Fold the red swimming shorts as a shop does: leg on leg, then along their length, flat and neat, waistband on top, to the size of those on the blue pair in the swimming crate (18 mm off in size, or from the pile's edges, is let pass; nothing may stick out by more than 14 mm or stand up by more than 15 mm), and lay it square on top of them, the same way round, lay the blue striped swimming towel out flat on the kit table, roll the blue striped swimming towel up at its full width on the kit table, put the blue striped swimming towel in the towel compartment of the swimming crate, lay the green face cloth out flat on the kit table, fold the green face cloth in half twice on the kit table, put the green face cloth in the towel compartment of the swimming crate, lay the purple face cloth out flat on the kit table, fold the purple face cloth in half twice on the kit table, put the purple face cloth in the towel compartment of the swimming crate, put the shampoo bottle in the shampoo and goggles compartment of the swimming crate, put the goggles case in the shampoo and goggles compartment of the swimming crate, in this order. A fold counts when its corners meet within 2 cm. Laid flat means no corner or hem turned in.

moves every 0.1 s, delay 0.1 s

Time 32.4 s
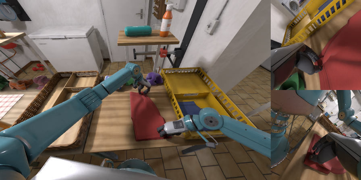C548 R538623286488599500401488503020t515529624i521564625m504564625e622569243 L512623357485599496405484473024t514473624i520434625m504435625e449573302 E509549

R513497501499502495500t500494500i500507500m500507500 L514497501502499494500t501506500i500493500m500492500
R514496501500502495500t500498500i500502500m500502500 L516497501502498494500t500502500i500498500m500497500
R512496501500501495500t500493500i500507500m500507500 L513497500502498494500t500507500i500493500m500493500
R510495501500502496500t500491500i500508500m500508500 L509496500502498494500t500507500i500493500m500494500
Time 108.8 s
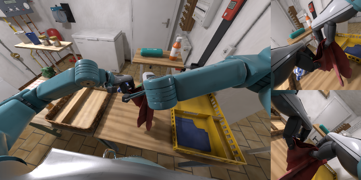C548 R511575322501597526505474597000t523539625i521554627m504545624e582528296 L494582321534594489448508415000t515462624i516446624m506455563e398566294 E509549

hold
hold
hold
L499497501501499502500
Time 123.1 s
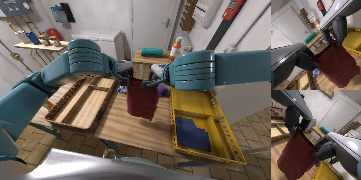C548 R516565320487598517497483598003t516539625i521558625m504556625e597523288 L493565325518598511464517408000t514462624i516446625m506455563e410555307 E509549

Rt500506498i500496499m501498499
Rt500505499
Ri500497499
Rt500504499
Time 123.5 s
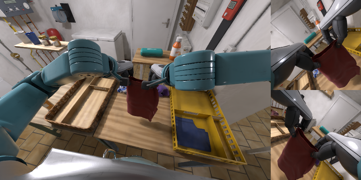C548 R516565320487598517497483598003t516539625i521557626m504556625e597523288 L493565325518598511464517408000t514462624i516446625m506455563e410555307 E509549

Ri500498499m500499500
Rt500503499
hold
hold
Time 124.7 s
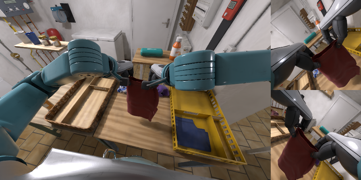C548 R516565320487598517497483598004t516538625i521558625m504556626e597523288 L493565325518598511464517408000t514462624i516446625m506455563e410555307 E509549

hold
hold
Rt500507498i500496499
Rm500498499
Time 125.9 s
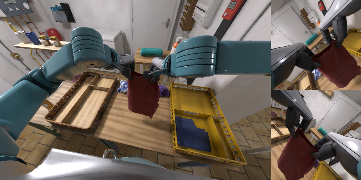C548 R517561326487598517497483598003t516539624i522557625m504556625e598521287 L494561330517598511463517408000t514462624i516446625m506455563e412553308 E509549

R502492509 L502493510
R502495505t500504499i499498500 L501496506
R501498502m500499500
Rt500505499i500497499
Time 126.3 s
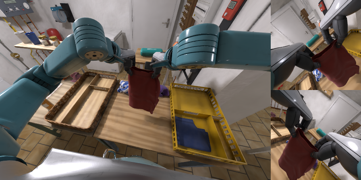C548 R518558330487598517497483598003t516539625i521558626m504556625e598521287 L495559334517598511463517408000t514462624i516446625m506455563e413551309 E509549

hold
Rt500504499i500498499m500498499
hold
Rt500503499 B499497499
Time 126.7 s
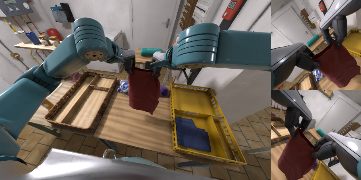C548 R518558330487598517497483598003t516539625i521558626m504556626e598521287 L495559334518598511463517408000t514462624i516446625m506455563e413552309 E509549

B496488498
L501499499 B492476498
B488465497
B485456496
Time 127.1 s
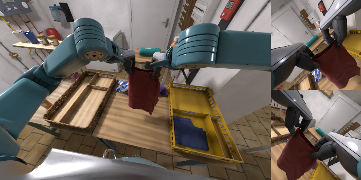C548 R518558330488598517496483598003t516538625i521558626m504556625e599521286 L495559334518598511464517408000t514462624i516446625m506455563e414552309 E509549

Ri500498500 B483449495
B481443494
B479440494
Rm500499500 B479439494
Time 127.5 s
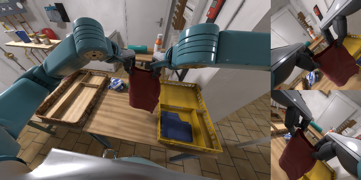C548 R518558330488598517497483598004t516538625i521558626m504556625e599521287 L495559334518598511464517408000t514462624i516446625m506455563e413551309 E509549

B480440494
B481444494
B483449495
B485456496
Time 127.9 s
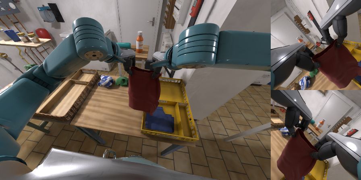C548 R518558330487598517497483598004t516538625i521558626m504556626e598521287 L494559334517598511464517408000t514462624i516446625m506455563e413551309 E509549

B488465496
B492476497
B496487499
hold
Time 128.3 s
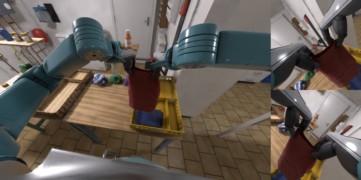C548 R518558330487598517497482598004t516538625i521558626m504556626e597521287 L494558334517598511464517408000t514462624i516446625m506455563e412551310 E509549

hold
hold
hold
hold
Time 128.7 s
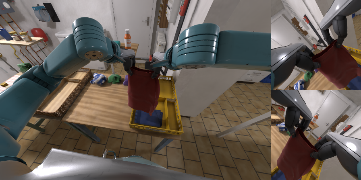C548 R518558330487598517497483598004t516538625i521558626m504556626e598521287 L495559334518598511464517408000t514462624i516446625m506455563e413551309 E509549

hold
hold
hold
hold
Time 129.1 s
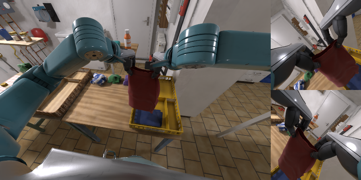C548 R518558330487598517497483598004t516538625i521558626m504556626e598521287 L495559334518598511464517408000t514462624i516446625m506455563e413551309 E509549

E499502
E487514
E471530
E463537
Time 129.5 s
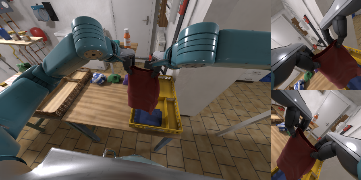C550 R516558331487598516494483598004t516538625i521558626m504556626e597520290 L492558335517598512466517407000t514462624i516446625m506455563e411551307 E507550

E471529
hold
hold
hold
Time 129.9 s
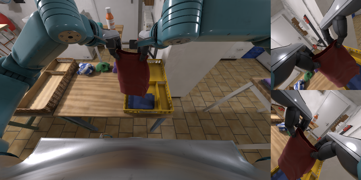C556 R504556334485598515483483597004t516538625i521558626m504556626e589518303 L480556335516598514477517404000t514462624i516446625m506455563e403549299 E500557

hold
hold
hold
hold
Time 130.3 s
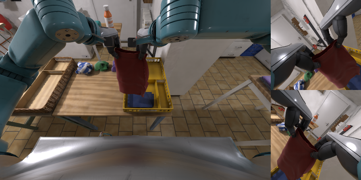C557 R503556334485598515482483597004t516538625i521558626m504556626e589518304 L479556335516598514477517404000t514462624i516446625m506455563e402549298 E500557

hold
hold
hold
hold
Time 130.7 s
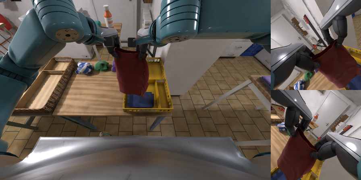C557 R503556334485598515482483597004t516538625i521558626m504556626e589518304 L479556335516598514477517404000t514462624i516446625m506455563e402549298 E500557

hold
hold
hold
hold
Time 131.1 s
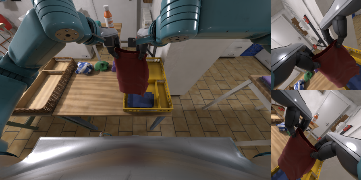C557 R503556334485598515482483597004t516538625i521558626m504556626e589518304 L479556335516598514477517404000t514462624i516446625m506455563e402549298 E500557

hold
hold
hold
hold
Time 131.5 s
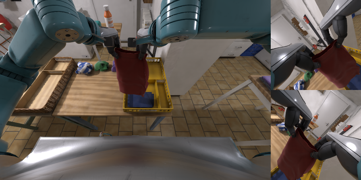C557 R503556334485598515482483597004t516538625i521558626m504556626e589518304 L479556335516598514477517404000t514462624i516446625m506455563e402549298 E500557

hold
hold
hold
hold
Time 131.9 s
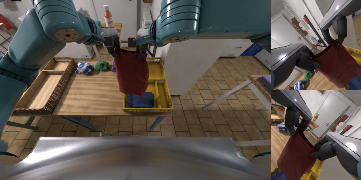C557 R503556334485598515482483597004t516538625i521558626m504556626e589518304 L479556335516598514477517404000t514462624i516446625m506455563e402549298 E500557

hold
R510500514 L510500513
R520501527500499500500 L520501526500499500500
R525502533 L525503531
R524502532 L524504530
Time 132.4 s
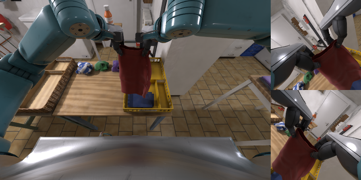C557 R509556342485598514481483597004t516538625i521558626m504556626e593519303 L485556342515598513478517404000t514462624i516446625m506455563e407549301 E500557

R520501529 L520503527501499500500
R518502525500499500500 L518504525
R517504522e509504495 L516506522
R515504520e507503496 L514507518501499499500
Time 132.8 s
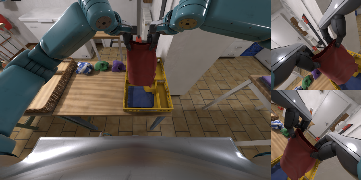C557 R517557354485598514480483597004t516538625i521558626m504556626e598522300 L493558354515598513479517404000t514462624i516446625m506455563e416548305 E500557

R510504515501499500500e505501497 L510506514
R506504510 L506507510500499500500
R504506506 L504509506500499500500
R503508504 L503510504
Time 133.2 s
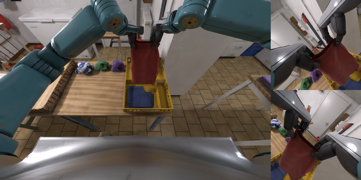C557 R521559359485598514479483596004t516538625i521558626m504556626e600523299 L497561359515598514480517403000t514462624i516446625m506455563e421548306 E500557

R502512503 L501513503
R501515502 L501515502
R501516502 L500517502
R501518502 L501518502
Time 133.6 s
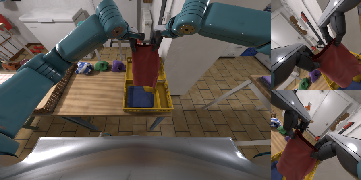C557 R522564361485598514479483596004t516538625i521558626m504556626e601526299 L498567360515598514481517403000t514462624i516446625m506455563e422551305 E500557

R501518502 L501518502
R500519501 L501518501
R500517501 L500517501e497506497
R500516500 L500515500
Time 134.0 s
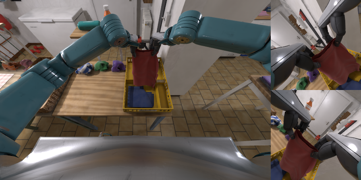C557 R522572361485598514479483596004t516538625i521558626m504556626e601530299 L498574361515598514481517403000t514462624i516446625m506455563e421556304 E500557

R500514499 L500514499
R499514498 L499514498
R498513497 L498512498
R497512496 L497512496
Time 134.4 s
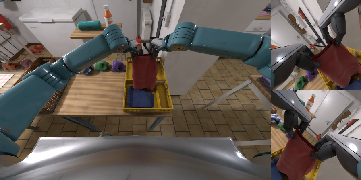C557 R522579361485598515479482596004t516538625i521558626m504556626e601534299 L498580361516598514481517403000t514462624i516446625m506455563e420558303 E500557

R496512495 L496512495
R496511494 L495511494
R495512493e498503501 L495511493
R494511492 L494511492
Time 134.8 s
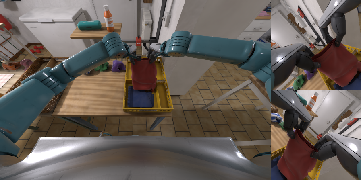C557 R520584358485598514479483596004t516538625i521558626m504556626e600537299 L496586358515598514481517403000t514462624i516446625m506455563e417562300 E500557

R494510492 L494510491
R494510491 L494509491
R496506494 L496505495
hold
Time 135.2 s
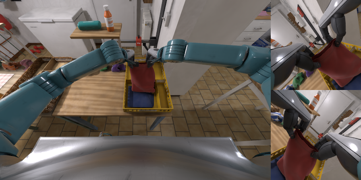C557 R518588355485598514479483596004t516538625i521558626m504556626e599539299 L493590355516598514481517403000t514462624i516446625m506455563e415564298 E500557

hold
hold
hold
hold
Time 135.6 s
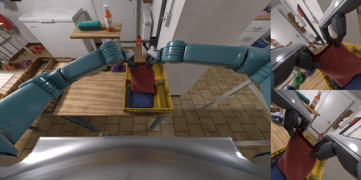C557 R517588355485598514479483596004t516538625i521558626m504556626e599539299 L493590355516598514481517403000t514462624i516446625m506455563e414565298 E500557

hold
hold
hold
hold
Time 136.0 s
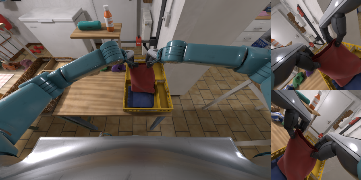C557 R517588355485598514479483596004t516538625i521558626m504556626e599539299 L493590355516598514481517403000t514462624i516446625m506455563e414564298 E500557

hold
hold
hold
hold
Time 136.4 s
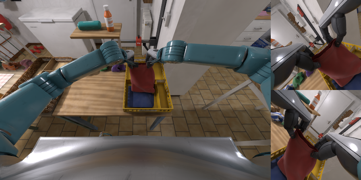C557 R517588355485598514479482596004t516538625i521558626m504556626e599539299 L493590355516598514481517403000t514462624i516446625m506455563e414564298 E500557

hold
hold
R498504493499500500500 L498504493499500500500
R495508487498500500500 L495508486
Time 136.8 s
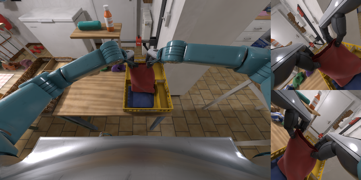C557 R517588355485598514479483596004t516538625i521558626m504556626e599539299 L493590355516598514481517403000t514462624i516446625m506455563e414564298 E500557

R494510483497500500500 L494510483498500501500
R494510483497499500500 L494510483497500501500
R495510483498499499500 L496509483497501501500
R495510483498500499500 L496509483497501501500e492502495
